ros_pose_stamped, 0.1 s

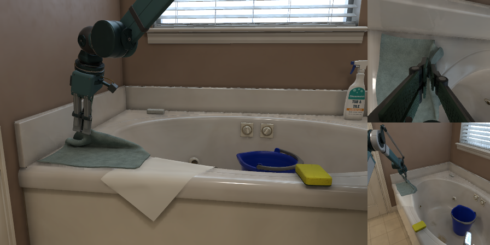R 1163 345 594, 33 4 -94, 69 -69 21, 6. Camera 129 692 847, 78 -59 -23, -60 -80 0
pose: {position: {x: 1.1633, y: 0.3453, z: 0.5935}, orientation: {x: 0.905, y: 0.390, z: 0.165, w: 0.047}}
gripper: {position: 0.0063}

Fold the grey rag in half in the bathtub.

pose: {position: {x: 1.1362, y: 0.3760, z: 0.5885}, orientation: {x: 0.882, y: 0.433, z: 0.169, w: 0.078}}
gripper: {position: 0.0015}
